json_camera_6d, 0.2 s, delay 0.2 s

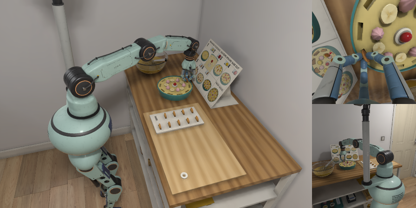R 213 -172 1560, -2 78 62, -88 -30 36, 8, tips 0 -12 145, 12 6 146, -9 5 146. Base. Camera 921, 0 -77 -63
{"arm": {"position": [0.213, -0.172, 1.560], "rotation": [-0.468, 0.543, -0.697, -0.883, -0.305, 0.356], "gripper": 0.008, "thumb": [0.000, -0.012, 0.145], "index": [0.012, 0.006, 0.146], "middle": [-0.009, 0.005, 0.146]}, "base": [0.000, 0.000, 0.000]}

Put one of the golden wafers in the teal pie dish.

{"arm": {"position": [0.213, -0.172, 1.560], "rotation": [-0.468, 0.543, -0.697, -0.883, -0.305, 0.356], "gripper": 0.014, "thumb": [0.000, -0.016, 0.146], "index": [0.015, 0.009, 0.147], "middle": [-0.013, 0.007, 0.146]}, "base": [0.000, 0.000, 0.000]}
